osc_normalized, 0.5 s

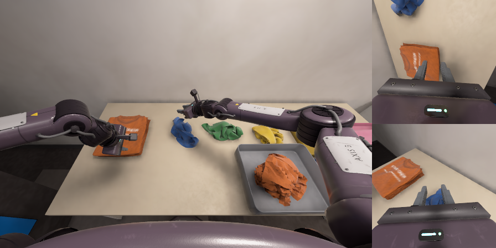R 684 24 236, 57 62 -54, 74 -67 1, 36. L 444 269 253, 38 0 -93, -92 8 -38, 35. Base. Head 0 50. Camera 134 1 766, 64 0 -77, 0 -100 0

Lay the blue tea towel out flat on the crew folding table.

[0.140, -0.323, 0.010, -0.175, -0.048, 0.075, 0.34, 0.000, 0.000, 0.000, 0.000, 0.000, 0.000, 0.36, 0.000, 0.000, 0.000, 0.000, 0.000]
